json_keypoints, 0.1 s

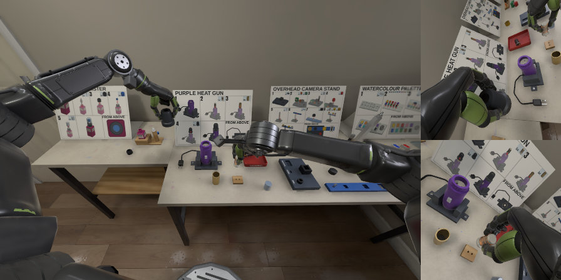R 483 2 138, 0 0 -100, 97 26 0, 16, tips 15 30 124, 24 61 126, 7 62 126, -10 41 58, -22 41 52. L 549 309 249, 0 0 -100, -64 76 0, 35, tips 15 -21 124, 24 -70 125, 7 -72 125, -10 -43 55, -22 -42 51. Base. Camera 105 21 548, 73 18 -66, 23 -97 0
{"right": {"points": [482.2, 1.1, 258.2, 465.2, -3.1, 138.1, 499.8, 6.1, 138.2], "thumb": [15.1, 30.5, 124.3], "index": [24.0, 60.6, 125.6], "middle": [6.5, 62.0, 125.6], "ring": [-10.0, 40.9, 57.5], "little": [-21.7, 40.6, 52.1]}, "left": {"points": [549.6, 308.9, 369.2, 531.8, 330.1, 249.3, 567.0, 288.3, 249.1], "thumb": [15.3, -20.9, 124.3], "index": [23.7, -69.6, 125.1], "middle": [6.8, -71.6, 124.8], "ring": [-10.4, -43.3, 55.5], "little": [-22.1, -41.8, 50.6]}, "base": [0.0, 0.0, 0.000]}

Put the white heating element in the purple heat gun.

{"right": {"points": [492.4, 29.1, 297.5, 482.2, 26.7, 177.5, 502.6, 32.0, 177.5], "thumb": [16.1, 42.0, 121.3], "index": [22.8, 55.4, 124.2], "middle": [6.3, 56.2, 123.5], "ring": [-10.0, 41.3, 56.9], "little": [-21.7, 41.6, 51.2]}, "left": {"points": [549.6, 309.3, 369.1, 536.7, 324.6, 249.1, 562.2, 294.4, 249.0], "thumb": [18.3, -53.0, 114.1], "index": [21.2, -55.6, 121.7], "middle": [6.1, -54.7, 118.1], "ring": [-10.2, -42.8, 55.8], "little": [-21.7, -41.8, 50.5]}, "base": [0.1, 0.0, 0.000]}
